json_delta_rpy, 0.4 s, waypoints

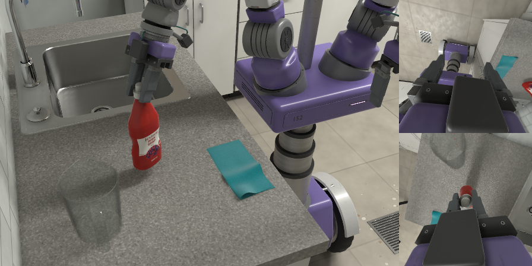R 210 -586 238, 22 -40 -89, -87 -49 1, 30. L 422 -80 246, 0 0 -100, 0 -100 0, 94. Camera 990 -741 764, -73 27 -63, 36 93 -1

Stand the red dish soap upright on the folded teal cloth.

{"right": {"position": {"x": 43.5, "y": 143.1, "z": 1.9}, "rotation": {"roll": 0.3, "pitch": -0.1, "yaw": 0.1}, "grip": 0.00}, "left": {"position": {"x": -0.1, "y": 0.6, "z": 0.2}, "rotation": {"roll": -0.1, "pitch": 0.0, "yaw": 0.0}}}
